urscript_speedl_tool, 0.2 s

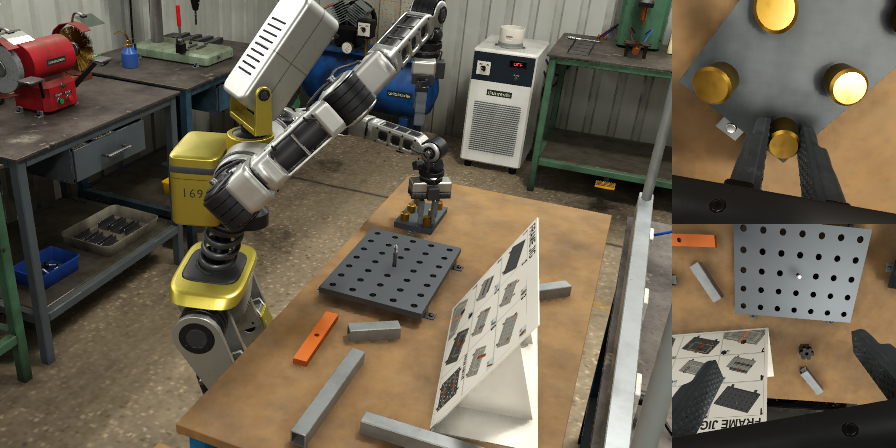R 200 467 1521, 0 100 0, 9 0 100, 110. L 294 881 1847, 0 100 0, 99 0 13, 24. Base. Camera 915, 2 44 90, 100 -4 0

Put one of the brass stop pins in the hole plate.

speedl(in_tool([0.000, 0.000, 0.000, 0.00, 0.00, 0.00]), a=5) # right
rq_move(0) # right
speedl(in_tool([0.001, 0.000, -0.013, 0.00, 0.00, 0.00]), a=5) # left
rq_move(224) # left
set_base([0.000, 0.000, 0.00])
